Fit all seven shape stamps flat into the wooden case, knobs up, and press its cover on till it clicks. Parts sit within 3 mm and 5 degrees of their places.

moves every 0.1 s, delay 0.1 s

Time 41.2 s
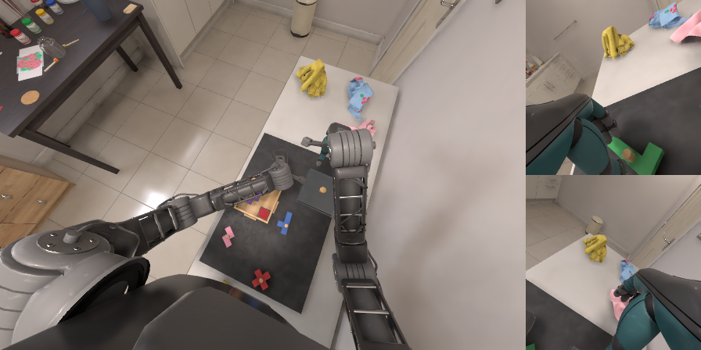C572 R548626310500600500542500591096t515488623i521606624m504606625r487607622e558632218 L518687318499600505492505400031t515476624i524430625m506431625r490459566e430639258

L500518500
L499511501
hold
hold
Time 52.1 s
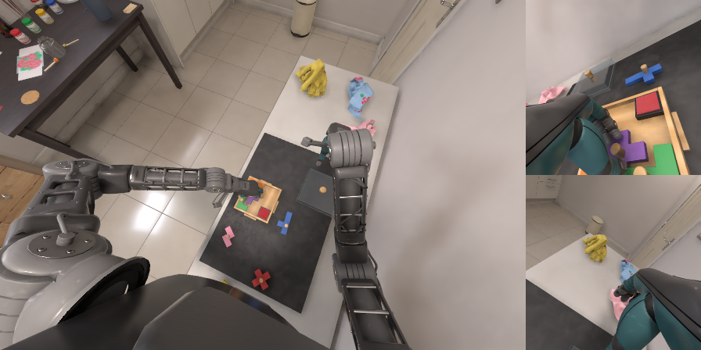C572 R548626309500600500542500591096t515488623i521606624m504606625r487607622e558632218 L485691284505600500400505499027t515474624i524432626m506432626r490460566e377606277

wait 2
Lt500494500i500506500m500506500
hold
Li500506500m500506500
Lt500495500i500507500m500506500
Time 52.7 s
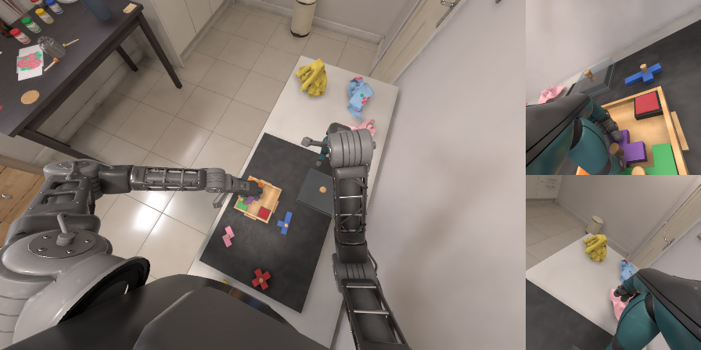C572 R548626309500600500542500591096t515488623i521606624m504606625r487607622e558632218 L485691284505600500400505499019t515470625i524437626m506437626r490460566e377607276

Lt500496500i500506500m500506500
Lt500495500i500507500m500506500
Lt500500499i500507499m500501499
Lt500496499i499503499m500502499
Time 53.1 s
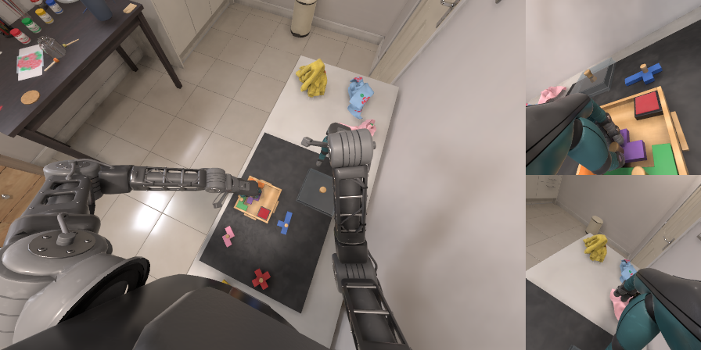C572 R548626309500600500542500591096t515488623i521606624m504606625r487607622e558632218 L485691284505600500400505499009t515467625i524443626m506443626r490460566e377607276

Lt501492497i499502498m500503498r500500498
Lt501493498i499500499r500500497
Lt501495499m500502499
Lr500500497
